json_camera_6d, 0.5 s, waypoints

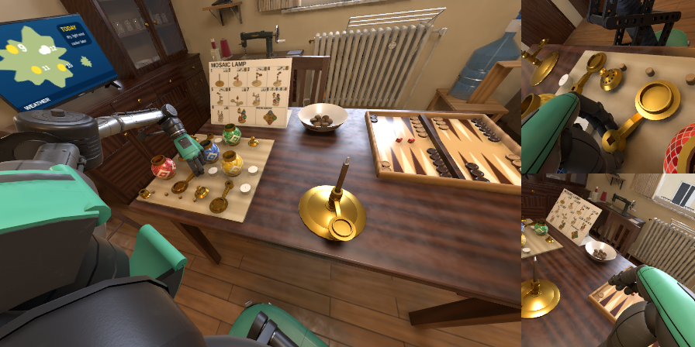R 446 -40 151, -26 57 78, -14 -82 55, 96, tips 15 -12 123, 21 106 124, 4 106 125, -13 107 122, -28 104 102. L -252 -12 682, 11 69 72, -67 -48 56, 25, tips 15 -26 125, 24 -66 126, 6 -65 125, -10 -40 66, -21 -39 60. Base. Head 35 37. Camera 477, -11 -69 -72
{"right": {"position": [0.446, -0.040, 0.151], "rotation": [-0.957, -0.033, -0.288, -0.137, -0.822, 0.552], "gripper": 0.096, "thumb": [0.015, -0.012, 0.123], "index": [0.021, 0.106, 0.124], "middle": [0.004, 0.106, 0.125], "ring": [-0.013, 0.107, 0.122], "little": [-0.028, 0.104, 0.102]}, "left": {"position": [-0.252, -0.012, 0.682], "rotation": [-0.730, 0.548, -0.409, -0.674, -0.477, 0.563], "gripper": 0.025, "thumb": [0.015, -0.026, 0.125], "index": [0.024, -0.066, 0.126], "middle": [0.006, -0.065, 0.125], "ring": [-0.010, -0.040, 0.066], "little": [-0.021, -0.039, 0.060]}, "base": [0.000, 0.000, 0.000], "head": [0.619, 0.647]}

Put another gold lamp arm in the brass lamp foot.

{"right": {"position": [0.446, -0.040, 0.151], "rotation": [-0.957, -0.033, -0.288, -0.137, -0.822, 0.552], "gripper": 0.096, "thumb": [0.015, -0.012, 0.123], "index": [0.021, 0.106, 0.124], "middle": [0.004, 0.106, 0.125], "ring": [-0.013, 0.107, 0.122], "little": [-0.028, 0.104, 0.102]}, "left": {"position": [-0.252, -0.012, 0.682], "rotation": [-0.730, 0.548, -0.409, -0.674, -0.477, 0.564], "gripper": 0.005, "thumb": [0.017, -0.052, 0.116], "index": [0.022, -0.052, 0.122], "middle": [0.006, -0.054, 0.121], "ring": [-0.010, -0.040, 0.063], "little": [-0.020, -0.039, 0.057]}, "base": [0.000, 0.000, 0.000], "head": [0.619, 0.647]}
